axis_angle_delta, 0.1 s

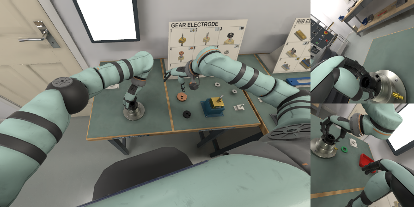R 415 -222 974, 0 0 -100, 82 57 1, 81, tips 13 -10 103, 20 89 104, 6 89 105. L 414 -16 902, -2 3 -100, 69 -73 -4, 31, tips 12 -15 105, 20 -59 105, 6 -60 106. Base. Head -17 56. Camera 90 -23 1426, 48 -16 -86, -30 -96 2

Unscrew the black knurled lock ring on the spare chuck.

right position: 0.0 0.0 0.0; rotation: -0.84 0.54 -0.05 0.1; thumb: 0.0 0.0 0.0
left position: 0.1 -0.1 -0.1; rotation: 0.03 0.03 1.00 2.3; gripper: 1.4; thumb: 0.2 -1.7 -0.4; index: -0.1 0.6 -0.2; middle: -0.1 0.6 -0.3
base: 0.0 0.0 0.0
head: 0.1 0.0
